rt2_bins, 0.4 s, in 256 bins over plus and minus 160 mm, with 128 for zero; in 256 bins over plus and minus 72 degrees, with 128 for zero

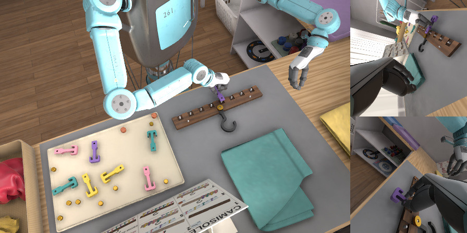R 385 -41 45, 2 3 -100, 54 84 4, 0, tips 15 38 124, 16 56 125, 6 45 63. L 634 97 147, 44 -25 -86, 34 94 -10, 10, tips 15 -34 124, 21 -59 125, 4 -59 125. Base. Camera 651 -587 880, -34 35 -87, 77 63 -5

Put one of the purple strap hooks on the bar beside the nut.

0 128 130 122 128 128 128 255 128 128 128 128 128 128 128 128 128 128 128 128 128 128 128 227 128 128 128 128 128 128 128 128 128 128 128 128
